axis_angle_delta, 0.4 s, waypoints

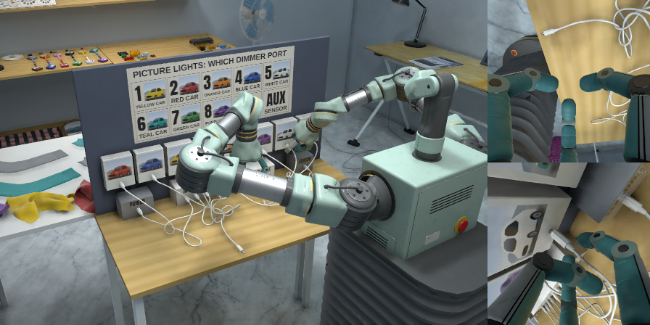R 651 -64 128, 62 10 -78, -78 16 -60, 31, tips 0 28 102, 18 11 147, -18 11 147. L 402 287 199, 0 1 -100, 97 26 0, 28, tips 0 22 132, 19 -11 132, -18 -11 132. Base. Camera -650 927 924, 76 -46 -47, -51 -86 0

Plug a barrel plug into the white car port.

right position: 0.0 0.0 0.0; gripper: 1.9; thumb: 0.0 0.0 -0.1; index: -0.8 -0.6 0.1; middle: 0.8 -0.5 0.1
left position: 0.0 0.0 0.0; gripper: 2.8; thumb: 0.0 0.0 0.0; index: 0.0 0.0 0.0; middle: 0.0 0.0 0.0
base: 0.0 0.0 0.0
